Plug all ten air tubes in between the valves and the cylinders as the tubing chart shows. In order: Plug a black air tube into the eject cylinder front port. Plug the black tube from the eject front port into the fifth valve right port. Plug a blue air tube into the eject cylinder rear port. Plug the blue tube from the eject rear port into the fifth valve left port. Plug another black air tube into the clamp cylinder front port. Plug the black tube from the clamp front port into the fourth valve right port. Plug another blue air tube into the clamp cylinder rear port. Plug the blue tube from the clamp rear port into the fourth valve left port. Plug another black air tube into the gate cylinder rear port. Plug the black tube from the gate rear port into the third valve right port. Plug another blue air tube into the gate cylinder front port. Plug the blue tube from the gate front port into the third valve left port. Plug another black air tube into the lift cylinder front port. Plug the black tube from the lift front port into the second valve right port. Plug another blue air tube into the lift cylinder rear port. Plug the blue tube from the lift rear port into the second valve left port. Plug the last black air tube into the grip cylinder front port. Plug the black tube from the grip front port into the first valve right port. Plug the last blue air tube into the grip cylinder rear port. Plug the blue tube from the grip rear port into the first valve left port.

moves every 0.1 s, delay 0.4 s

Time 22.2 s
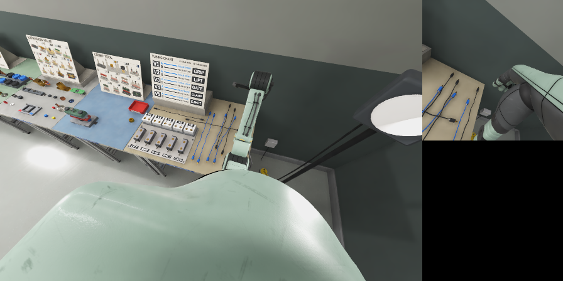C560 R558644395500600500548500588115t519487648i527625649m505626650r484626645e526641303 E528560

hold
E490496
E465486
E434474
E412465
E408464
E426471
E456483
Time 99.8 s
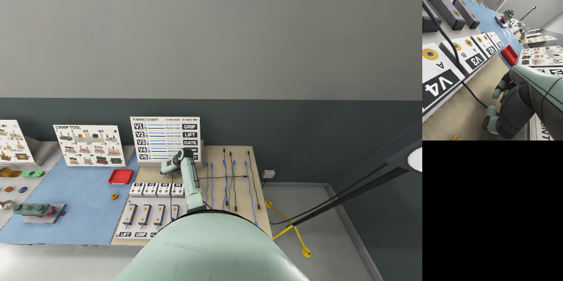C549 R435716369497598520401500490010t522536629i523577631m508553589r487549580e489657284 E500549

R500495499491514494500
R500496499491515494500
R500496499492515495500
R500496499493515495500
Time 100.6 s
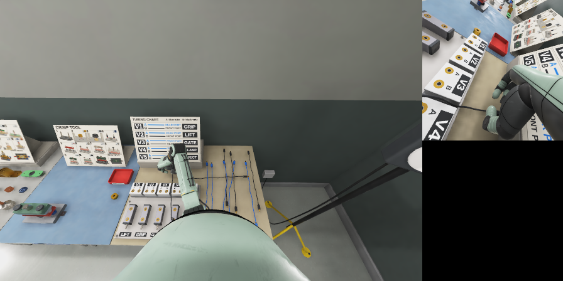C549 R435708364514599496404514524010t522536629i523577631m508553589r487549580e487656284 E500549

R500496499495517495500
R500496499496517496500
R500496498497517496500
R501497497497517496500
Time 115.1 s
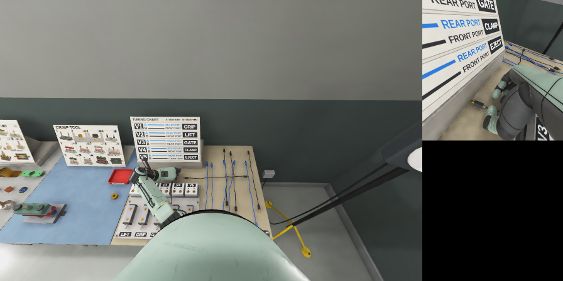C549 R435718368494593537599500516009t522537628i524576631m508553589r487548579e468654277 E500549

R500504500
hold
R501502499
hold
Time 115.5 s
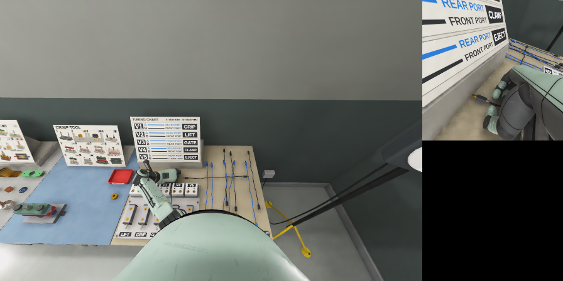C549 R435724369494593537599500516009t522537628i524576631m508553589r487548579e467653278 E500549

Rt500499501
Rt500501501i500498500
Rt500504500i500495500
R500502500
Ri501495500
Ri501495500
hold
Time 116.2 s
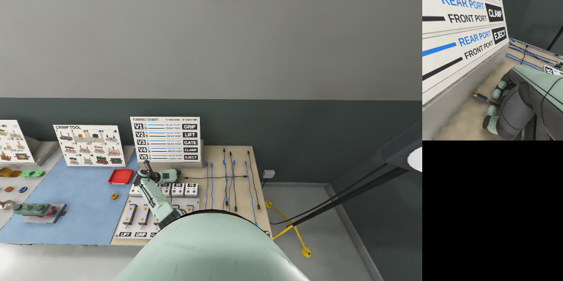C549 R435724369493593537599501517008t522537628i524576631m508553589r487548579e467653278 E500549

Rt499502501i500495501
Rt499503501i500496501
Ri500495500
Rt500504500i501495499
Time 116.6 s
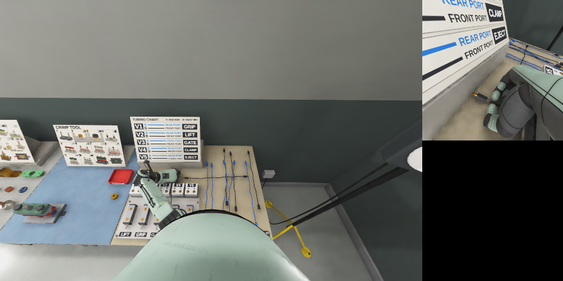C549 R435724369493593537599501516002t523541628i525569630m508553589r487548579e467653278 E500549

Rt500504500i501495498
hold
Rt500500501i500499500
R501501500t501508496i502491495m500500498r500500499
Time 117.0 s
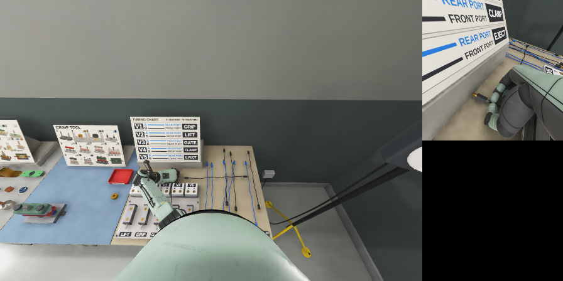C549 R435724369493593537599501516000t522543628i525564631m508553589r487548579e467653278 E500549

R501500500t502516491i503484489m500500496r500500496
R501498499t503523486i504479483
R500495498i503479484m500500496r500500496
R500493498t502519489i503482487m500500496r500500497
R500491498t502515492i503486490m500500496r500500497
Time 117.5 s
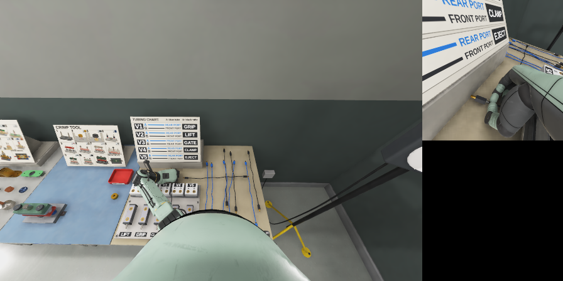C549 R435724369493593537599501517000t523545629i526562631m508553589r487548579e467653278 E500549

R500490498t501511495i502489493m500500496r500501497
R499490498m500500496r500501497
R500492497r500501497
Rm500500497r500501497
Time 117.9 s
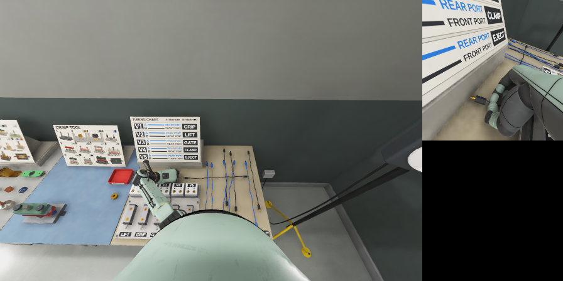C549 R435722368493593537599501516000t523546628i526561631m508553584r487548574e468654277 E500549

Rm500501497r500501497
Rr500501498
Rr500502499
R500498499
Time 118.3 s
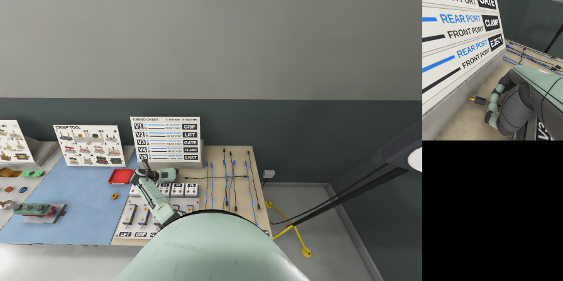C549 R435718367493593537599501516000t523546629i526562631m508553579r487549571e469655276 E500549

R500495496
R500490493
R500482491
R501475490500498499500t501512493i502488491
